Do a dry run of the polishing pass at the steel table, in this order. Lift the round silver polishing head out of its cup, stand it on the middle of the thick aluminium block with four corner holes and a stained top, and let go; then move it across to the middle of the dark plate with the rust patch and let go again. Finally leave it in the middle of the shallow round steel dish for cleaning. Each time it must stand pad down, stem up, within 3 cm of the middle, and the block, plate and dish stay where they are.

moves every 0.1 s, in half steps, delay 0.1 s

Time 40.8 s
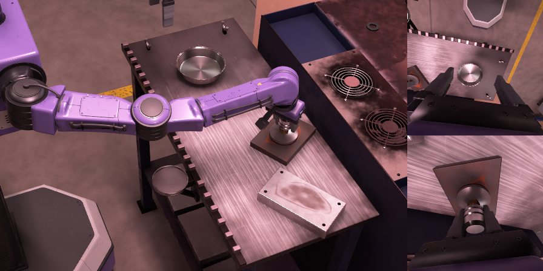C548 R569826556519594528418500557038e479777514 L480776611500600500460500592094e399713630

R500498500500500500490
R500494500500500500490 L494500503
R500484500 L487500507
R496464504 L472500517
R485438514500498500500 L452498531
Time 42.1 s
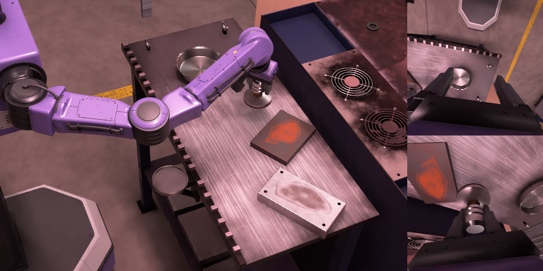C548 R548812580516594530411500546038e478774507 L465776620500600500460500592094e384705636

R411496602500486500500
R414496602500486500500
R414496602500484500500
R414496602500484500500
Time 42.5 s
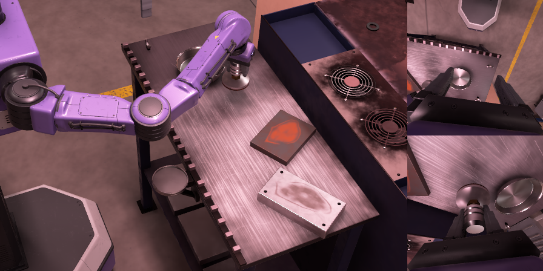C548 R533812598513594531408500538038e478774511 L465776620500600500460500592094e384705636

R414498599500484500500e501508554
R416502597500486500500
R422510589501486501500
R435518574500488500500
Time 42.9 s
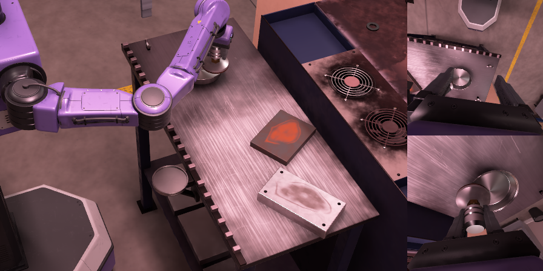C548 R519813615510594532405500530038e479775521 L465776620500600500460500592094e384705636

R451526553500492500500
R471528530
R485522514
hold
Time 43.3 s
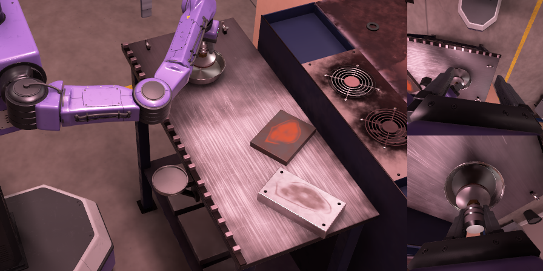C548 R511818624509594533403500525038e478778528 L465776620500600500460500592094e384705636

hold
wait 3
R499502501
R499508501
R497522503
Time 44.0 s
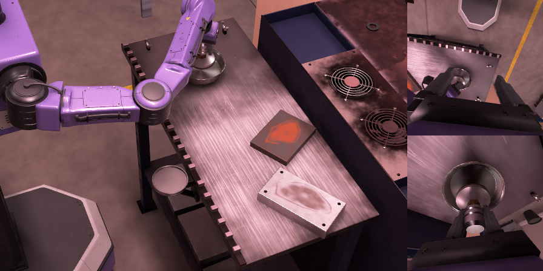C548 R510819624509594533403500525038e478779528 L465776620500600500460500592094e384705636

R499530501
R499536501
R500532500
R499524499
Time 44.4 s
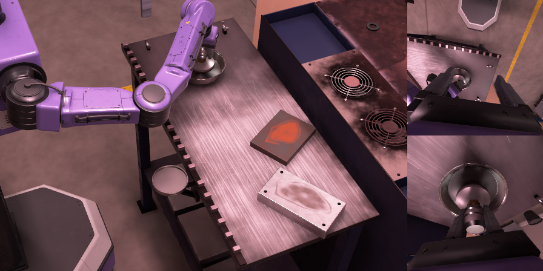C548 R510825625509594533403500525038e477782528 L465776620500600500460500592094e384705636

R499516499
R499506499
hold
hold
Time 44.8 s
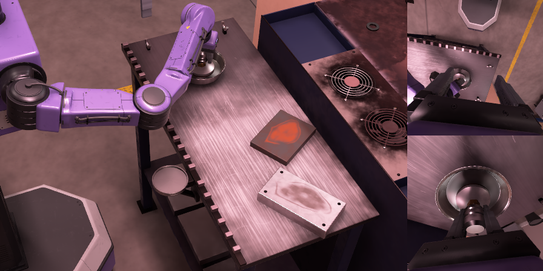C548 R510828625509594533403500525038e477783528 L465776620500600500460500592094e384705636

hold
R500498500
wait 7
R500500500500500500533
hold
hold
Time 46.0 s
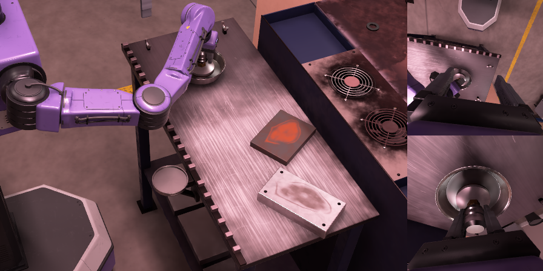C548 R510827625509594533403500525070e477783528 L465776620500600500460500592094e384705636

hold
R499498499
R499492496
R497480491
R495460486
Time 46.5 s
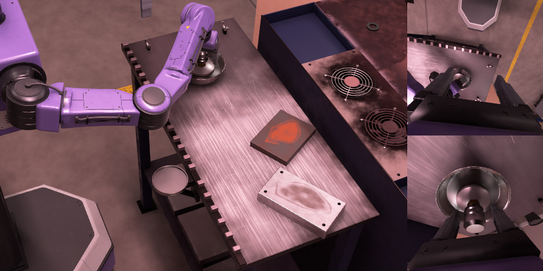C548 R510826624509594533403500525071e478782527 L465776620500600500460500592094e384705636

R494440479
R493418471
R491404467
R490400466
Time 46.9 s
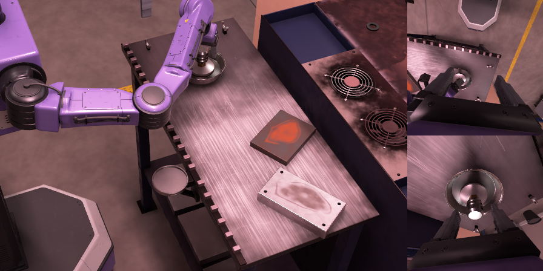C548 R509814620509594533403500525071e479776523 L465776620500600500460500592094e384705636

R488406467
R493420471
R495436477
R496454484
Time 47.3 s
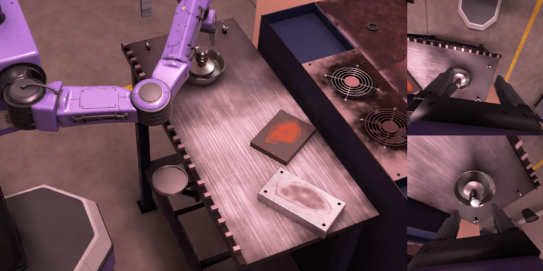C548 R508799615509594533403500525071e479769519 L465776620500600500460500592094e384705636

R496470490
hold
hold
hold
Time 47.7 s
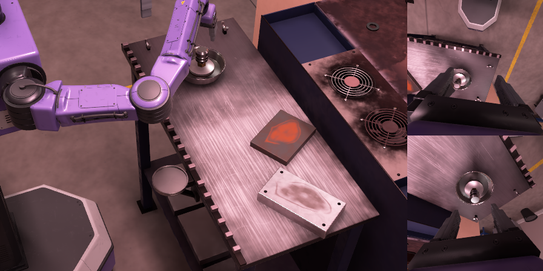C548 R507795613509594533403500525071e479767518 L465776620500600500460500592094e384705636

hold
hold
hold
hold
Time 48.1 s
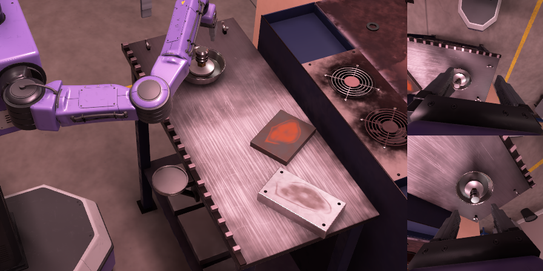C548 R507795613509594533403500525071e479767518 L465776620500600500460500592094e384705636

hold
hold
hold
hold
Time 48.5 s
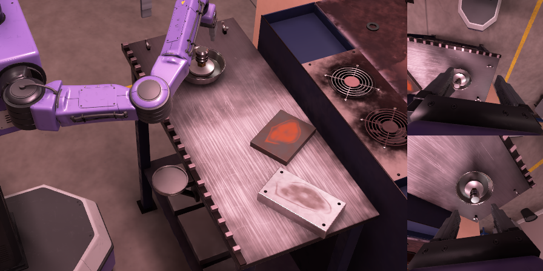C548 R507795613509594533403500525071e479767518 L465776620500600500460500592094e384705636

done
